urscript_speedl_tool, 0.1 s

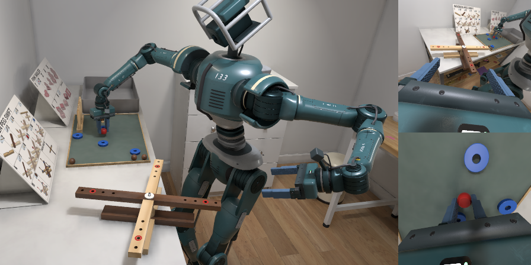R -411 750 1459, 0 100 0, -74 0 -68, 31. L 248 494 736, -86 37 36, 39 0 92, 110. Base. Camera 796, 4 44 90, 100 -10 0

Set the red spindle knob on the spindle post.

speedl(in_tool([0.000, 0.001, -0.107, 0.00, 0.00, 0.00]), a=5) # right
rq_move(254) # right
speedl(in_tool([0.000, 0.000, 0.000, 0.00, 0.00, 0.00]), a=5) # left
rq_move(0) # left
set_base([0.000, 0.000, 0.00])
